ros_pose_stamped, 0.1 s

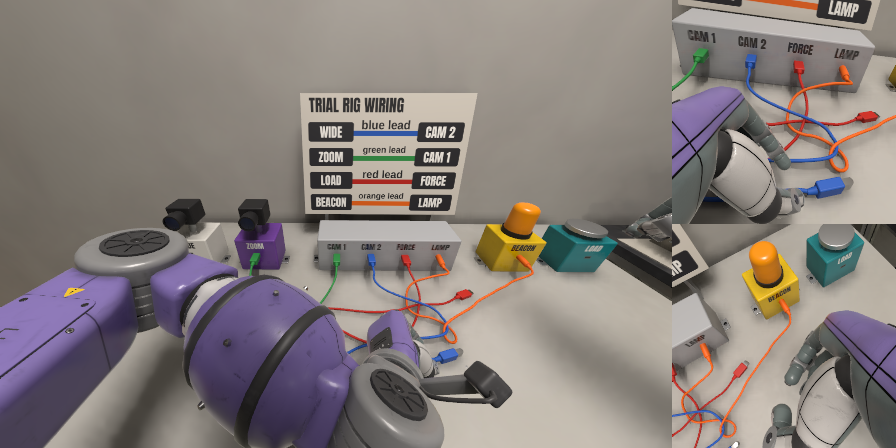R 420 -344 243, 5 66 -75, 61 -61 -50, 10, tips 17 29 106, 18 65 108, 6 43 74, -10 40 66. L 395 -133 42, 17 -62 -77, -96 -27 0, 11, tips 15 -29 124, 15 -65 126, 7 -44 74, -10 -40 66. Base. Camera 202 1 393, 85 1 -52, 1 -100 0
right_pose: {position: {x: 0.4198, y: -0.3436, z: 0.2431}, orientation: {x: -0.887, y: -0.294, z: -0.136, w: 0.328}}
right_gripper: {position: 0.0104}
right_thumb: {thumb_x: 0.0172, thumb_y: 0.0288, thumb_z: 0.1065}
right_index: {index_x: 0.0176, index_y: 0.0655, index_z: 0.1077}
right_middle: {middle_x: 0.0059, middle_y: 0.0430, middle_z: 0.0741}
right_ring: {ring_x: -0.0103, ring_y: 0.0400, ring_z: 0.0656}
left_pose: {position: {x: 0.3948, y: -0.1333, z: 0.0423}, orientation: {x: 0.748, y: -0.568, z: 0.272, w: 0.208}}
left_gripper: {position: 0.0106}
left_thumb: {thumb_x: 0.0149, thumb_y: -0.0287, thumb_z: 0.1240}
left_index: {index_x: 0.0151, index_y: -0.0650, index_z: 0.1259}
left_middle: {middle_x: 0.0066, middle_y: -0.0436, middle_z: 0.0741}
left_ring: {ring_x: -0.0100, ring_y: -0.0402, ring_z: 0.0660}
base: {forward: 0.0000, left: 0.0000, turn_left: 0.000}

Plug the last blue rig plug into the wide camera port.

right_pose: {position: {x: 0.4202, y: -0.3439, z: 0.2433}, orientation: {x: -0.887, y: -0.294, z: -0.136, w: 0.328}}
right_gripper: {position: 0.0102}
right_thumb: {thumb_x: 0.0172, thumb_y: 0.0290, thumb_z: 0.1060}
right_index: {index_x: 0.0180, index_y: 0.0657, index_z: 0.1072}
right_middle: {middle_x: 0.0058, middle_y: 0.0433, middle_z: 0.0737}
right_ring: {ring_x: -0.0103, ring_y: 0.0400, ring_z: 0.0657}
left_pose: {position: {x: 0.3969, y: -0.1393, z: 0.0413}, orientation: {x: 0.748, y: -0.568, z: 0.272, w: 0.208}}
left_gripper: {position: 0.0103}
left_thumb: {thumb_x: 0.0150, thumb_y: -0.0286, thumb_z: 0.1239}
left_index: {index_x: 0.0154, index_y: -0.0655, index_z: 0.1256}
left_middle: {middle_x: 0.0058, middle_y: -0.0433, middle_z: 0.0736}
left_ring: {ring_x: -0.0100, ring_y: -0.0402, ring_z: 0.0654}
base: {forward: -0.0001, left: -0.0003, turn_left: 0.000}
